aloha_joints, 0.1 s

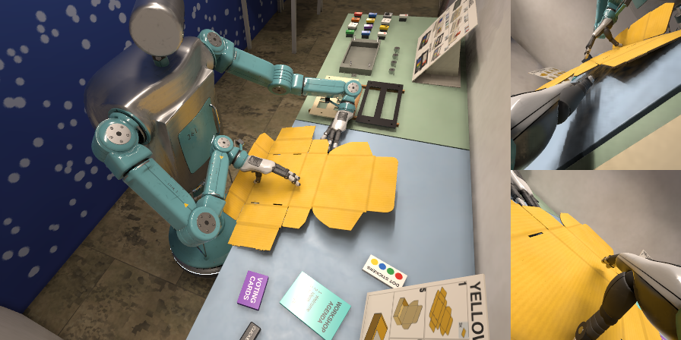R joints 57 16 -98 124 -19 -110 92, 414 -9 806, 43 0 -90, 90 -1 43, 96, tips 15 -37 106, 25 131 110, 4 137 116. L joints 55 27 -12 39 82 -98 -99, 542 287 745, -5 -32 -94, -6 95 -32, 30, tips 56 -104 74, 27 -145 95, 4 -154 102. Torso joints 231. Base. Camera 669 -570 1590, -33 57 -75, 91 39 -11
[0.963, 0.471, -0.217, 0.677, 1.436, -1.703, -1.731, 0.32, 0.056, -0.104, 0.074, 0.027, -0.145, 0.095, 0.004, -0.154, 0.102, 1.002, 0.272, -1.704, 2.158, -0.337, -1.915, 1.602, 1.00, 0.015, -0.037, 0.106, 0.025, 0.131, 0.110, 0.004, 0.137, 0.116, 0.231, 0.000, 0.000, 0.000]

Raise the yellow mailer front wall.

[0.948, 0.441, -0.219, 0.710, 1.433, -1.682, -1.709, 0.31, 0.056, -0.104, 0.075, 0.026, -0.145, 0.095, 0.004, -0.154, 0.102, 1.002, 0.273, -1.712, 2.152, -0.348, -1.912, 1.606, 1.00, 0.015, -0.037, 0.106, 0.025, 0.131, 0.110, 0.004, 0.137, 0.115, 0.231, 0.000, 0.000, 0.000]
